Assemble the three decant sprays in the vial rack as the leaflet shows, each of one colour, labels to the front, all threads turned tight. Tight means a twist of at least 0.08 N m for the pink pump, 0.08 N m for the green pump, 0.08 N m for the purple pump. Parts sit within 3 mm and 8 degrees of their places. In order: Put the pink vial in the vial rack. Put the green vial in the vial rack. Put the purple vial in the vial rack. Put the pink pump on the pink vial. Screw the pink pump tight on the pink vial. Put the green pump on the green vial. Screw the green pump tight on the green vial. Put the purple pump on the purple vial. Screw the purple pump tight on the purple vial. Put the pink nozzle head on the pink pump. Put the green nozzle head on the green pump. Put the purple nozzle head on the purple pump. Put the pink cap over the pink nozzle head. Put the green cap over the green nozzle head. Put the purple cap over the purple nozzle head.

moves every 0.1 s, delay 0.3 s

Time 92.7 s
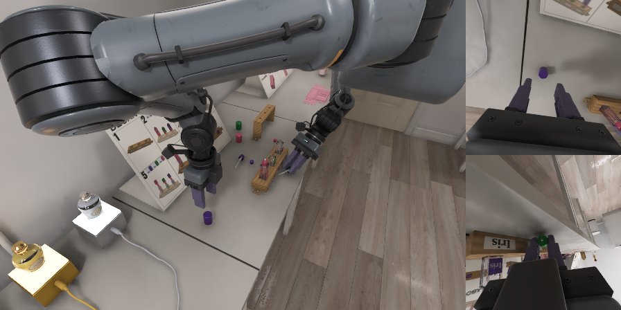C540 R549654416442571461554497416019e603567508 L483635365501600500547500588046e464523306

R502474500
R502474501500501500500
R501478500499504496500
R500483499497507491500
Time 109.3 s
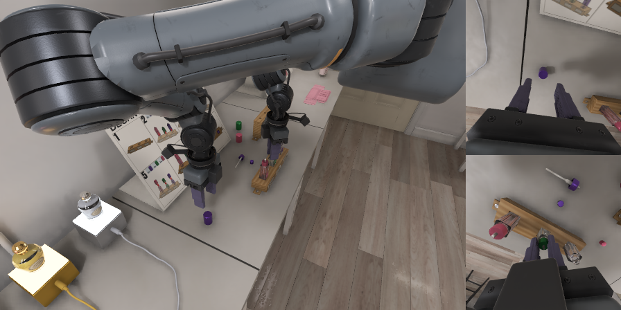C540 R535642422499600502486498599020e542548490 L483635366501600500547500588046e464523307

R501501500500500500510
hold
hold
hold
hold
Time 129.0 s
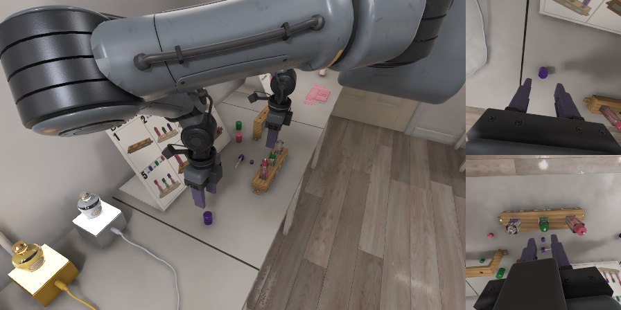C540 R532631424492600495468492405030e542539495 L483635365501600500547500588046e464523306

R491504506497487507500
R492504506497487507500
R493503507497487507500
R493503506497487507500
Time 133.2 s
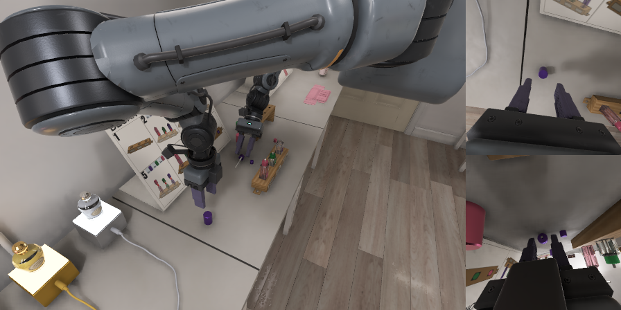C540 R510654436474571434592497461030e568547512 L483635365501600500547500588046e464523306

R499502498
hold
R500500499
hold
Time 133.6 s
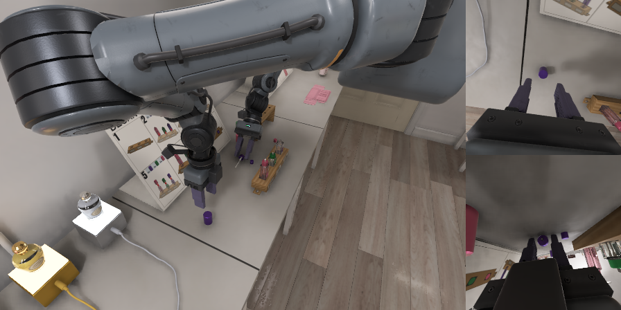C540 R509656434474571434592498461030e567548511 L483635365501600500547500588046e464523306

hold
R500500500500500500494
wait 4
R500500500500500500494
hold
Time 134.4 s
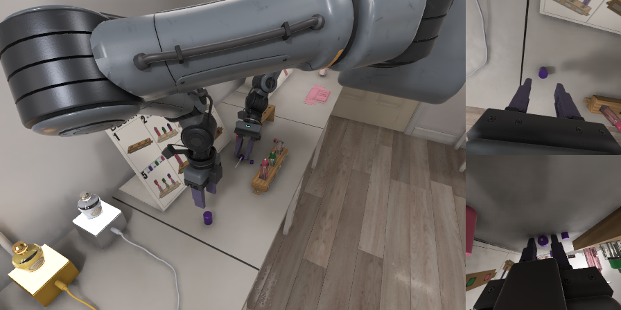C540 R509656434474571434592498461030e567549510 L483635365501600500547500588046e464523306

R500500500500500500494
hold
hold
hold
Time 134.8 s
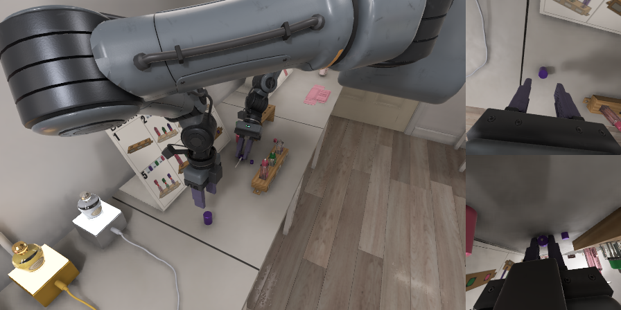C540 R509656434474571434592498461020e567549510 L483635365501600500547500588046e464523306

hold
R500497500
R500493500
R500489501
R499485501
R499481501
R500478501
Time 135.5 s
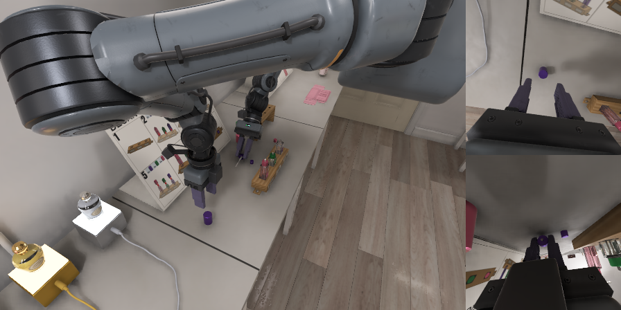C540 R509654434474571434592498461019e567548511 L483635365501600500547500588046e464523306

R501475500
R502473500501500499500
R506475502504502496500
R510478503507504492500
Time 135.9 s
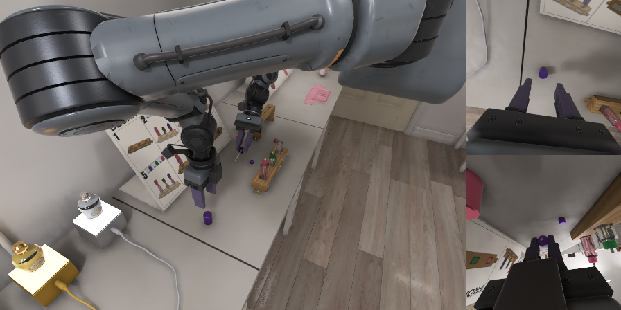C540 R509646434474571435592498461019e569543514 L483635365501600500547500588046e464523306

R514484502509505490500
R515489502509506489500
R514491502510506488500
R514491502510506488500
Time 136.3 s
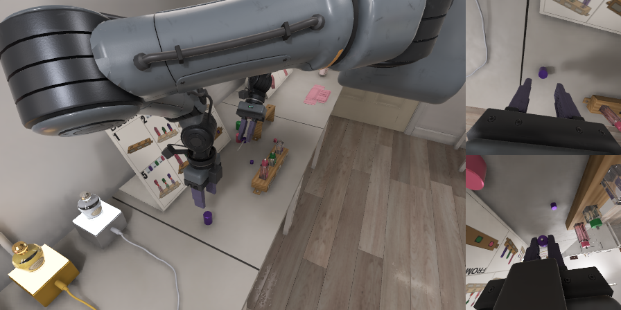C540 R511635435476576440590494458019e571534518 L483635366501600500547500588046e464523306

R513491502510506489500
R513492501511506489500
R513492501511506489500
R513492501510506488500e475487487
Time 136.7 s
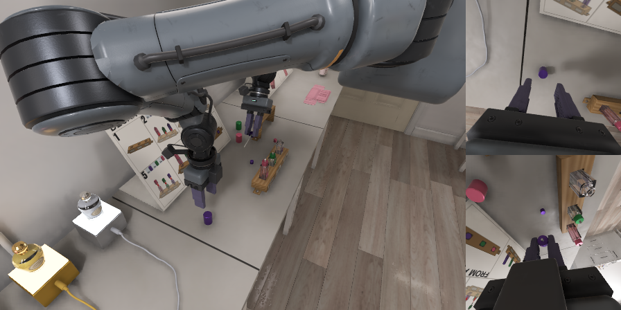C540 R518631436485587454584486448019e568528517 L483635365501600500547500588046e464523306

R512492501510506488500e473485485
R511492501510506489500
R512493501511506489500
R513494501511507488500
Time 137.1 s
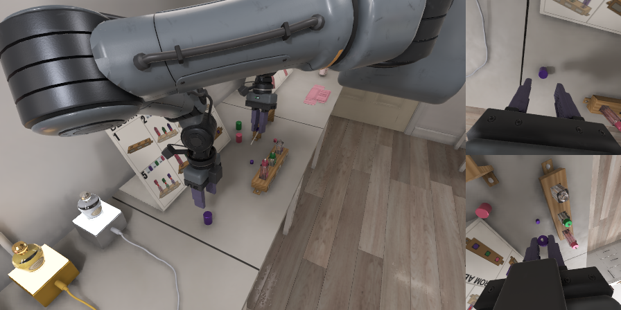C540 R524627436497595469576481438019e559523514 L483635365501600500547500588046e464523306

R511493500510507488500
R510493500510506489500
R510494500511506489500
R510494500510506489500
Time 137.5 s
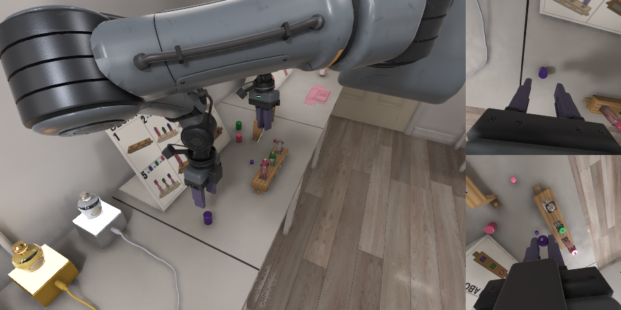C540 R529624437512598484566480427019e548518506 L483635365501600500547500588046e464523306

R510494500510506488500
R509495500510506488500e479492474
R509495499510506489500e479488473
R508494500510506489500e481487473
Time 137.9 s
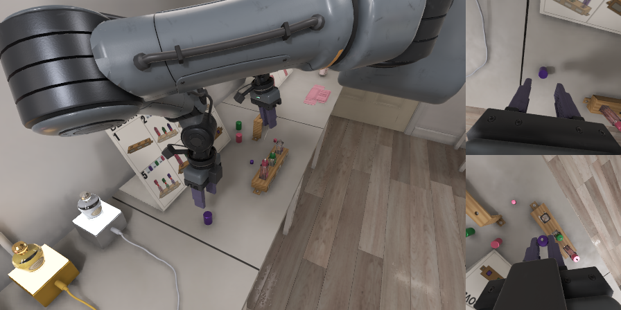C540 R533621437527596497555482418019e539517497 L483635365501600500547500588046e464523307

R509495500510506489500e483490473
R508496500510506489500e485496474
R508497501510506488500e487500474
R508498501510507488500e488500473
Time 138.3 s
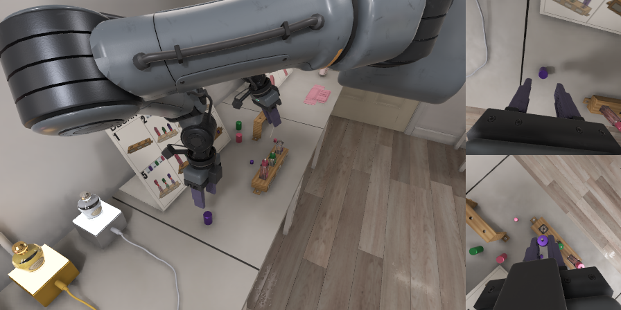C540 R537619437544589508544486411019e530513486 L483635365501600500547500588046e464523306

R508501500510506489500e488504473
R506505499509505491500e490506473
R505511500506503494500e493506477
R503514501
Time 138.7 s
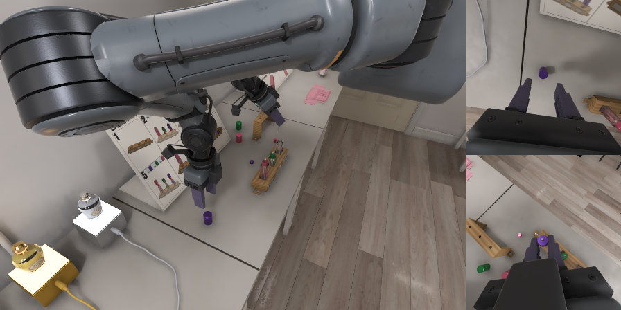C540 R541617437560578515533494406019e524512474 L483635365501600499547500588046e464523306

R500512501
R500508500500501500500
R500504500
hold
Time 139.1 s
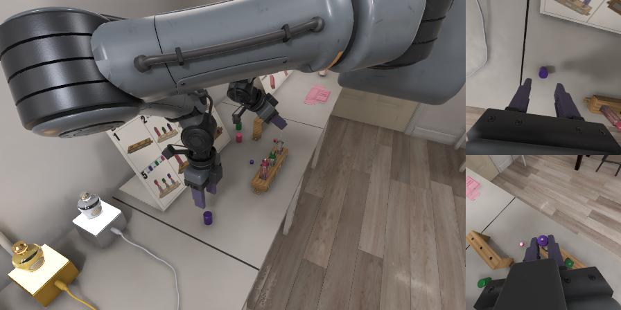C540 R543622437568570519528500404019e521515465 L483635365501600500547500588046e464523306

hold
R500502500
R500505500
R500508500
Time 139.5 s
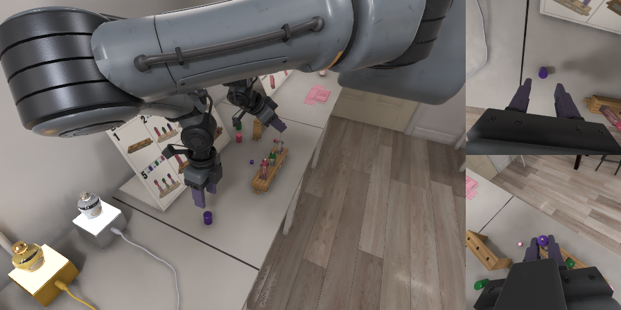C540 R543624437569570519527500404019e521516465 L483635365501600500547500588046e464523306

R500510500
R500511500
R500511500
R500511500
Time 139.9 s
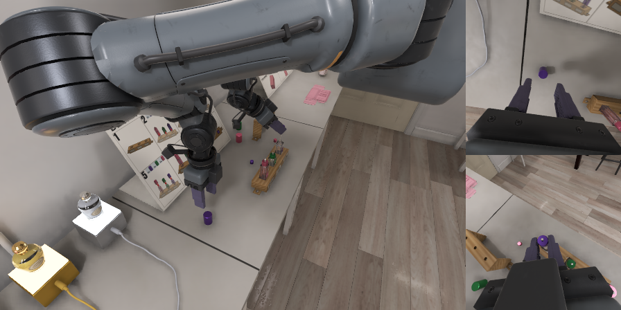C540 R543626437569570519527500404019e521518464 L483635365501600500547500588046e464523306

R500511499
R499511499
R500511500
R500511501
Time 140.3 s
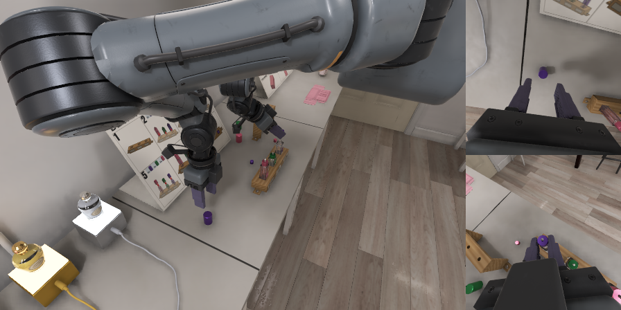C540 R543631437569570519527500404019e521522463 L483635365501600500547500588046e464523306

R500510500e501510498
R500508499e502510500
R500506500e502510502
Re502506503
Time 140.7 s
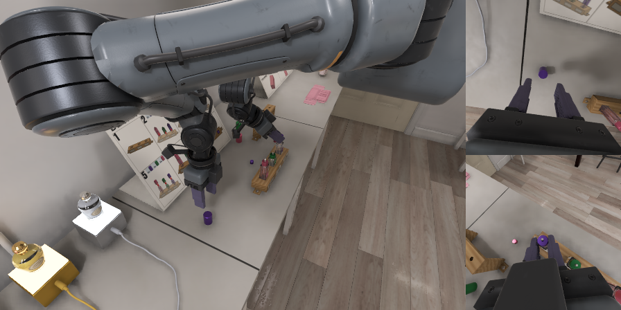C540 R543636437569570519527500404019e521526461 L483635366501600500547500588046e464523306

hold
hold
hold
R500501500
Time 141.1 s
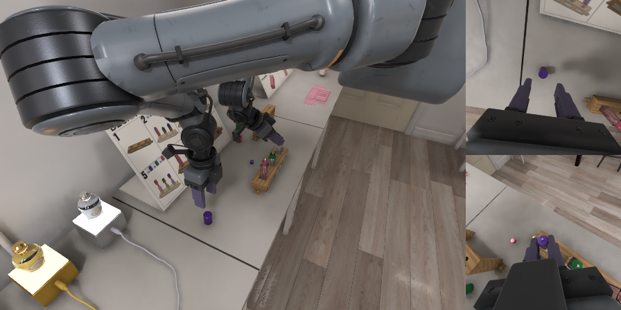C540 R543638437568570519527500404019e521530462 L483635365501600500547500588046e464523306

hold
R501502500
R501502500
R500502500
hold
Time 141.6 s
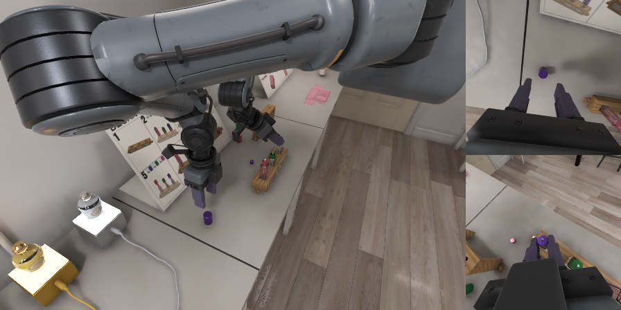C540 R543639437569570519527500404019e521530461 L483635365501600500547500588046e464523306

hold
R500502500500500501515
hold
hold
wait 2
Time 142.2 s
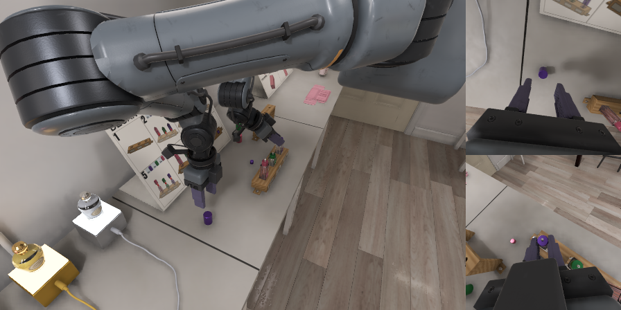C540 R543639437569570519527500404019e521530461 L483635366501600500547500588046e464523306

hold
hold
hold
hold
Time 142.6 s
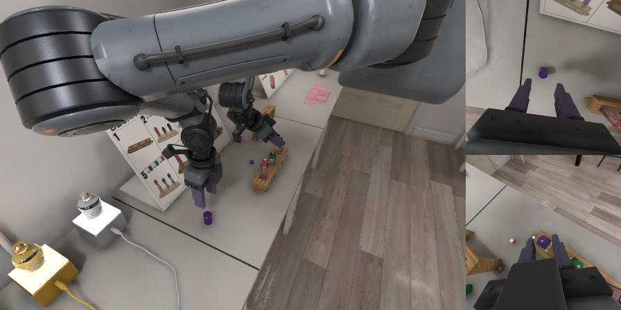C540 R543639437569570519527500404034e521530461 L483635365501600500547500588046e464523306

hold
R500499500499498502500
R500499499498496504500
R500498499498493506500
R500497500497491508500
R500498500496491509500
